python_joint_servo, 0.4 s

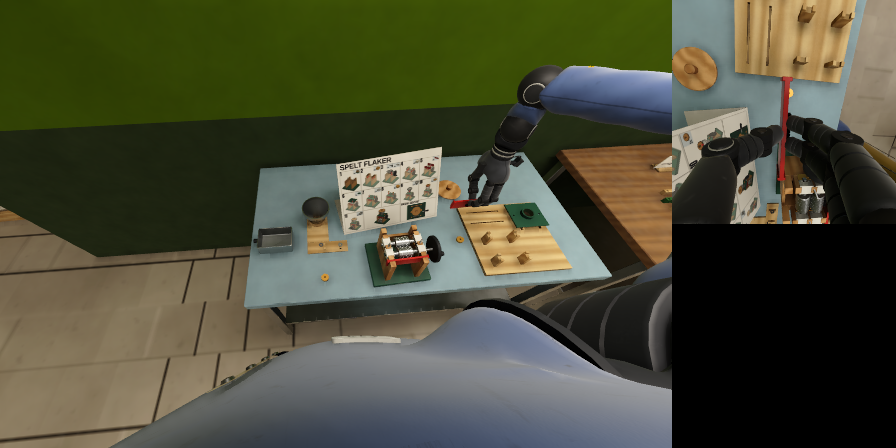R joints 98 79 -113 111 -80 -1 -53, 551 -593 231, -9 0 -100, -99 9 9, 1, tips 0 -12 176, 15 11 178, -15 12 178. Torso joints 929. Base. Camera 124 -24 897, 53 -11 -84, -20 -98 -1
arm.servo_j([1.702, 1.371, -1.969, 1.935, -1.388, -0.023, -0.929])
arm.gripper.move(0.001)
arm.move_thumb(0.000, -0.012, 0.176)
arm.move_index(0.015, 0.011, 0.178)
arm.move_middle(-0.015, 0.012, 0.178)
torso.move(0.929)
base.move(0.000, 0.000, 0.000)

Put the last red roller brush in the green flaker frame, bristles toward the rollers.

arm.servo_j([1.669, 1.311, -1.936, 2.039, -1.390, -0.028, -0.770])
arm.gripper.move(0.000)
arm.move_thumb(0.000, -0.004, 0.173)
arm.move_index(0.015, 0.002, 0.175)
arm.move_middle(-0.015, 0.004, 0.175)
